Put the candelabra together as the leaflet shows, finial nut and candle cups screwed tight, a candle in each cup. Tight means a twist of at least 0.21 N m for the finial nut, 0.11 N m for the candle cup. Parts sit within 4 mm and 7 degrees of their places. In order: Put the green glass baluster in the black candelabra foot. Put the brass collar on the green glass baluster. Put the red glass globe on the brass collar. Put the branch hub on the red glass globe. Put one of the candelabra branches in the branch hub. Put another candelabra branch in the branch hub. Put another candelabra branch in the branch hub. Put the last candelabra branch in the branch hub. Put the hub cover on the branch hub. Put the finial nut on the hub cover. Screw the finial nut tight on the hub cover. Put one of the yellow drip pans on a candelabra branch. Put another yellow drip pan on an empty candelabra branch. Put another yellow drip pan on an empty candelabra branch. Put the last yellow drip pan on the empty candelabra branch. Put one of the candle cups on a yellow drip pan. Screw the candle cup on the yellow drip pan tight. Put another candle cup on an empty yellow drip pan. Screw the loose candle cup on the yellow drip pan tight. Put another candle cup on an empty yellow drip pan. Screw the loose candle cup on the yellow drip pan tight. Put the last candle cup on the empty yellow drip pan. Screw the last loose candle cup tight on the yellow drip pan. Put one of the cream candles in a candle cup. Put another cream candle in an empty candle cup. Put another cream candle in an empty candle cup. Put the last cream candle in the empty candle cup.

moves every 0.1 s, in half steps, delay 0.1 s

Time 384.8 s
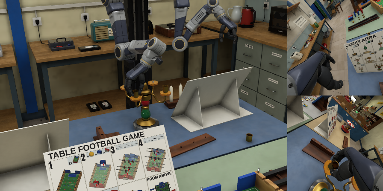C522 R487640604499600501405499468020t514530624i524565625m506564625r490543556l478542551e472609676 L619607709500600499423501564043t515493624i515413626m506456574r490460566l479461560e552614728

R499500498500492500500t499500500i500499500m500499500
R497498499500472500500t499498500i500501500m500501500
R498500501500448500500t500497500i500503500m500503500
R498500501500422500500t500497500i500504500m500504500
R499498503499402498500i500502500
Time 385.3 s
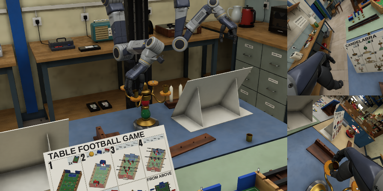C522 R487640603499600501411499454023t514527624i524566626m506565625r490543556l478542551e468611680 L619607709500600500423500564043t515493624i515413626m506456574r490460566l479461560e552614728

R497498503499394498500
R499498503499392498500t501499500r500499502l500499501
R498498501497398499500t501499500m500501500r500498506l501498505
R497498499497404499500i500501500r500498504l500499504
R498500501500406500500r500497504l500499503
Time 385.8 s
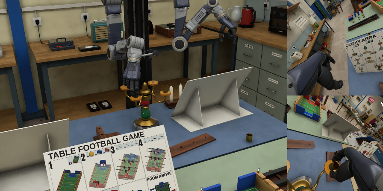C522 R487640604499600501485501401029t514525624i524569626m506569625r490543557l478541552e458615697 L619607709500600499423500564043t515493624i515413626m506456574r490460566l479461560e552614728

R500500500500406500500r500499505l500500502
R500500500499402498500
R498498501501396497500r500501503l500500502
R496498501501392497500r500500502
R498498501501390497500l500500502
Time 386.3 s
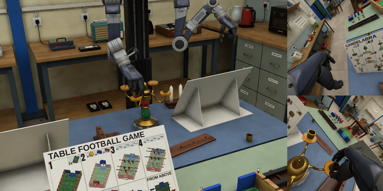C522 R487640603499600500576500435031t514524624i524570626m506570625r490540565l478540557e457614690 L619607709500600499423500564043t515493624i515413626m506456574r490460566l479461560e552614728

R498498501502400499500
R498498501500420500500l501499502
R499498503500446500500
R500498504502476499500
hold
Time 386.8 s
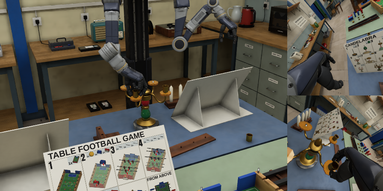C522 R487640603500600499599500510031t514524624i524570626m506570625r490540566l479539560e455608670 L619607708500600500423500564043t515493624i515413626m506456574r490460566l479461560e552614728

R497498503500500500500
hold
hold
hold
hold
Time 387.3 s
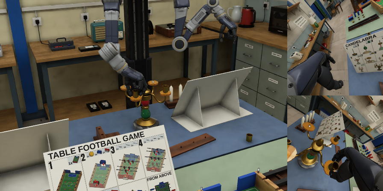C522 R487640603500600500599500513031t514524624i524570626m506570625r490540566l479539560e455607669 L619607709500600500423500564043t515493624i515413626m506456574r490460566l479461560e552614728

hold
hold
Rt501508500i500492500m500492500
Rt501503500i500498500m500499500
R499498503t501508498i499496499m500497499r500500498l500501499
Rt501513496i499496498m500497498r500500497l500500497
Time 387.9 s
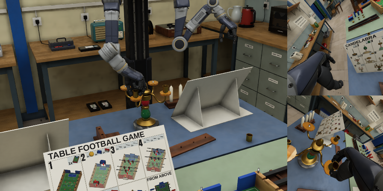C522 R486640603500600500599500513024t515527625i524566626m506566625r490540566l479539560e455607669 L619607709500600499423500564043t515493624i515413626m506456574r490460566l479461560e552614728

Rt501511497l501500497
Rt501511497i499495499r500500497l501500497
R501498504500512500500t501513497m500496499r500500497l501501497
R501498504500534500500t501514496i499494498m500496498
R503498501500562500500m500495498r500500497l500500498
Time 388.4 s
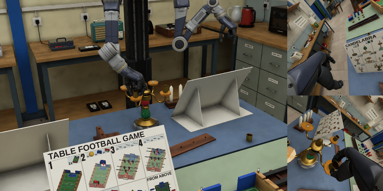C522 R486640603500600500600500505021t515529624i523565625m506565624r491540561l479540555e455608670 L619607709500600500423500564043t515493624i515413626m506456574r490460566l479461560e552614728

R503498501498588501500t502516495i499492498m500493498l500500498
R501498502498604501500r500500497l500500498
R501498502498608501500t503516495r499501498l500501498
R501498502498606501500
R501498502498602501500
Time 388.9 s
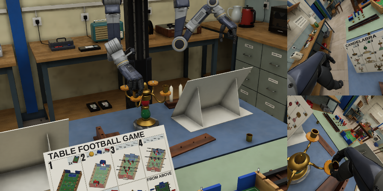C522 R486640603499600500568500427020t514529624i524565625m506564624r490540558l479540552e457614690 L619607709500600500423500564043t515493624i515413626m506456574r490460566l479461560e552614728

R501498502498598501500r500501499l500501499
R501498502498596501500
R501498502498596501500
R500500500498600501500r500502499
R500500500498606501500
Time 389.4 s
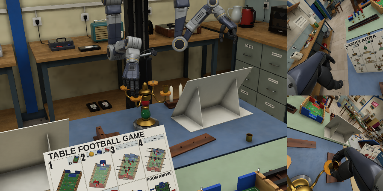C522 R486640604500600500483500401020t514530624i524565625m506564625r490541557l478541551e458615697 L619607709500600499423500564043t515493624i515413626m506456574r490460566l479461560e552614728

R498498501501610502500
R498498501501610502500
R498498501501594502500e545474429
R496498501501572502500
R497498503500542500500
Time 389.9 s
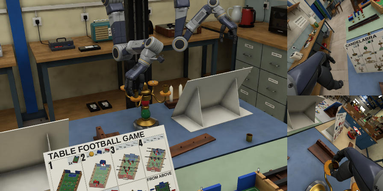C522 R487640603499600500411499455020t514529624i524565625m506564625r490543556l478541551e468611680 L619607709500600500423500564043t515493624i515413626m506456574r490460566l479461560e552614728

R497498503500516500500
Rt503512497i499494498m500496498
Rt503511498i499495499m500497499
Rt502509498
Rt500504499i500498500m500499500
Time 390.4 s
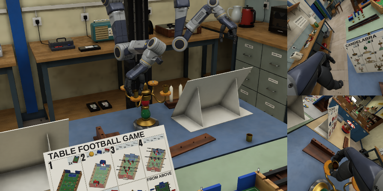C522 R487640604499600500406499467021t516529624i524565625m506564625r490543556l478541551e471609677 L619607709500600499423500564043t515493624i515413626m506456574r490460566l479461560e552614728

R496500501500496500500t499500500i500500499m500501500
R496500501500478500500t499498500i500502500m500502500
R498500501500456500500t500498500i500503500m500503500
R499500503500430500500t500498499
R499498503500408500500
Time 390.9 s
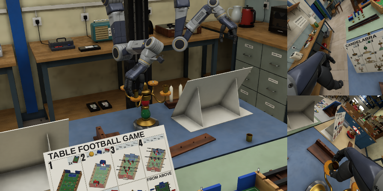C522 R487640603499600500416499445026t515526624i524568625m506567625r490543556l478541551e468611680 L619607709500600500423500564043t515493624i515413626m506456574r490460566l479461560e552614728

R499498503499400498500t500499500i500501500m500502500r500499502l500499501
R500498500499398498500r500499504l500499503
R500498500499400498500t500499501i500501500r500497505l501497504
R500500500499404498500r500499506l501499505
R500500500497406499500
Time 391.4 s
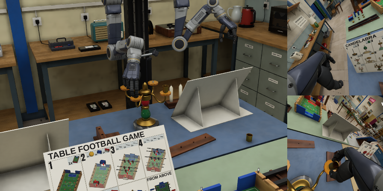C522 R487640604499600501486501401029t515525624i524569625m506569625r490541560l478540554e458615696 L619607709500600499423500564043t515493624i515413626m506456574r490460566l479461560e552614728

R498498501497406499500r500501503l500500502
R498498501499404498500m500501500r500500502l500500502
R498498501501402497500
R497498499500398500500r500499502l500500502
R500498500500396500500
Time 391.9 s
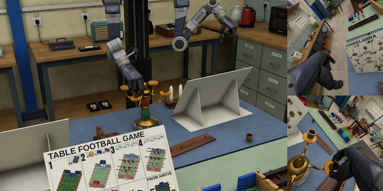C522 R487640603499600500575500434031t515524625i524569625m506570625r490541565l479539559e457615692 L619607709500600499423500564043t515493624i515413626m506456574r490460566l479461560e552614728

R500498500501396497500
R498498501501396497500
R497496503502406499500
R499496503500426500500
R499498503500450500500
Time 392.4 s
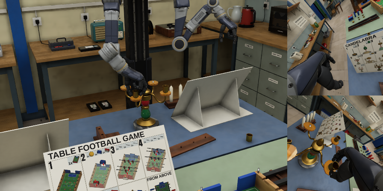C522 R487640603500600500599500515031t515524625i524569625m506570625r490540566l479539560e455607669 L619607709500600499423500564043t515493624i515413626m506456574r490460566l479461560e552614728

R499498503500476500500
hold
hold
hold
Rt500508500i500493500m500493500
Rt500511500i500489500m500489500
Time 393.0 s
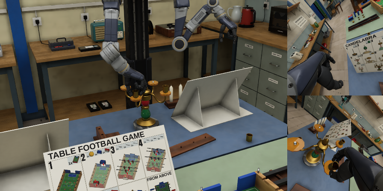C522 R487640603501600500593500537031t515524625i524569625m506570625r490540566l479539560e454604663 L619607709500600499423500564043t515493624i515413626m506456574r490460566l479461560e552614728

Rt500502499i500497500m500497500
Rt501508497i499499499m500500499r500500499l500500499
R499500503t502517494i498495497m500497497r500500497l501500497
Rt502523492i498491496m499493496
R501498504500510500500t502521493r500500497l501501497
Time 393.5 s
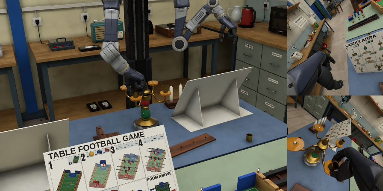C522 R486640603501600500593500537021t515529624i524565625m506565625r490540565l479539558e454604663 L619607709500600500423500564043t515493624i515413626m506456574r490460566l479461560e552614728

R501498504500532500500t502521493i498489497m500492497r500500497l501500497
R503498503500558500500r500500497l500500498
R504498505500580500500r500500497l500500498
R503498503500594500500r500500497l500500498
R503498503500600500500
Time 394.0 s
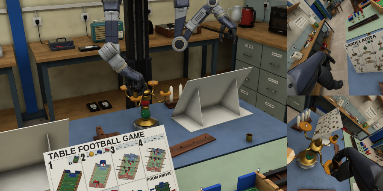C522 R486640603500600500600500497020t514530624i523564625m506564624r491540560l479539554e455609673 L619607709500600500423500564043t515493624i515413626m506456574r490460566l479461560e552614728

R503498503498592501500i499490497r499501498l500501498
R503498501498574501500
R501498502497558499500
R501498502499548498500r500501499l500501499
R503498501500542500500
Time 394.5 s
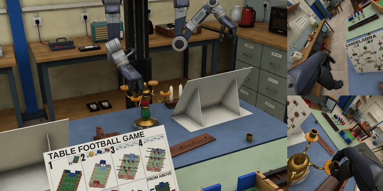C522 R486640603500600500573500432019t514530624i524564625m506564624r490540558l479540552e457615692 L619607709500600499423500564043t515493624i515413626m506456574r490460566l479461560e552614728

R503498501498540501500
R501498502498540501500t505522493r500502499
R501498502500542500500
R500498500500542500500
R501498502500540500500
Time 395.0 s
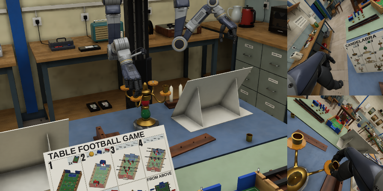C522 R486640603500600500537500407019t514530624i524564625m506564624r490543556l478541551e457615698 L619607709500600499423500564043t515493624i515413626m506456574r490460566l479461560e552614728

R501498502500540500500
R500498500501542502500
R500498500499542503500
R500498500498540501500
R500498500500540500500
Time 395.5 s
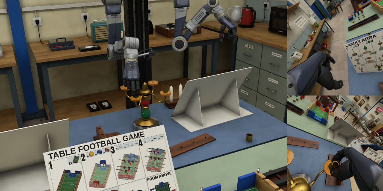C522 R486640603499600500498500400019t514530624i524564625m506564624r490543556l478541551e457615698 L619607709500600499423500564043t515493624i515413626m506456574r490460566l479461560e552614728

R500498500500542500500
R500498500500542500500
R500498500500542500500
R498498501501542502500
R498498501501540502500
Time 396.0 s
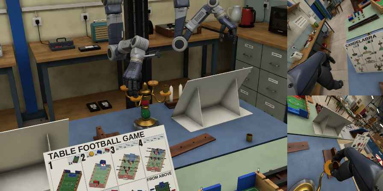C522 R487640603500600499460499408019t513530624i524564625m506564624r490543556l478541551e460615693 L619607709500600499423500564043t515493624i515413626m506456574r490460566l479461560e552614728

R498498501500540500500t507521493m499492497
R496498501500542500500
R496498501500538500500
R497498503501526502500
R497498503503518501500
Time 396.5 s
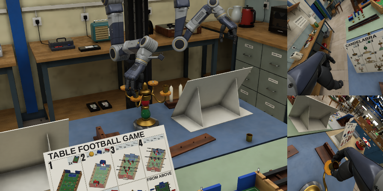C522 R487640603499600499430499429019t512530624i525564625m506565624r490543556l478541551e464613686 L619607709500600499423500564043t515493624i515413626m506456574r490460566l479461560e552614728

R498498501499494498500t510521493i497490497
hold
R497498503
hold
hold
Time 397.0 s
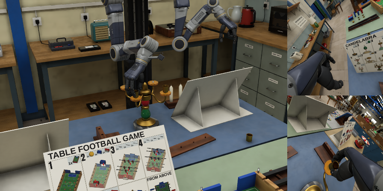C522 R487640604500600499429499429019t513530624i524564625m506565624r490543556l478541551e464613686 L619607709500600499423500564043t515493624i515413626m506456574r490460566l479461560e552614728

hold
Lt500504500i502495500m500499509
Lt500511500i505488500m499493529
Lt500516499i506484499m499466546
Lt500515499i506487499m500446539
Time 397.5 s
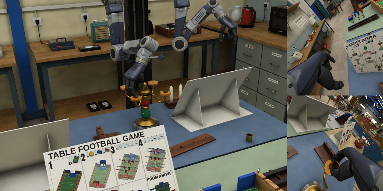C522 R487640604500600499429499429019t513530624i524564625m506565624r490543556l478541551e464613686 L619607709500600499423500564050t515497624i517408626m506456587r490460566l479461560e552614728

Li504493499m501449520
Rt510521493i498489496 Lm501469503
Lm501487500
hold
Lm500498500
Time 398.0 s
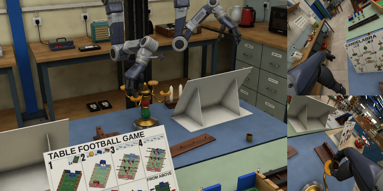C522 R487640604500600499429499429019t514530624i524564625m506565624r490543556l478541551e464613686 L619607709500600499423500564096t515512623i523395624m506396625r490460566l479461560e552614728

Rt508518494i498490497m500493497
Rt503508498i499496499m500497499
Rt500499500i500501500m500501500
Rt500498500i500502500m500502500
Rt500497500i500503500m500503500
Rt501497500i500504500m500504500
Rt501490500i500509500m500509500r500500503l500500502
Ri499508500r500499504l500499503
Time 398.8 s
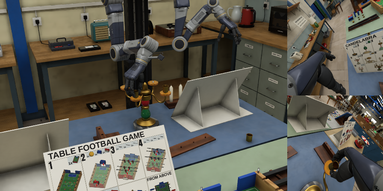C522 R487640604500600499429499430028t514526624i525569625m506569624r490543556l478541551e464613686 L619607709500600499423500564096t515512623i523395624m506394626r490460566l479461560e552614728

Rm500505501r500497505l500498506
Rr500498505
R498498501t501499500r500500504l500500503
R499478503m501500500r500501503l501500502
R497454503r500500502
